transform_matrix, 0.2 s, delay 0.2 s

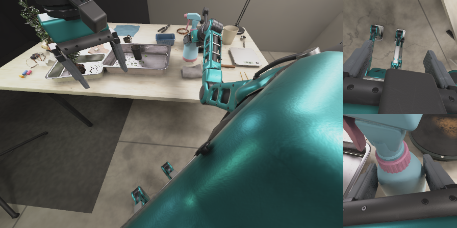R 584 -611 133, 79 -30 -54, -35 -93 0, 78. L 403 -76 256, 0 0 -100, 0 -100 0, 94. Camera 95 -46 442, 43 -36 -83, -64 -77 0
right matrix: 0.501 -0.355 0.790 0.584 -0.190 -0.935 -0.300 -0.611 0.845 0.000 -0.535 0.133; gripper: 0.078
left matrix: 1.000 0.000 0.000 0.403 0.000 -1.000 0.001 -0.076 0.000 -0.001 -1.000 0.256; gripper: 0.094

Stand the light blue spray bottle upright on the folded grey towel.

right matrix: 0.497 -0.356 0.792 0.551 -0.189 -0.934 -0.302 -0.584 0.847 0.000 -0.531 0.171; gripper: 0.068
left matrix: 1.000 0.000 0.000 0.403 0.000 -1.000 0.000 -0.076 0.000 0.000 -1.000 0.256
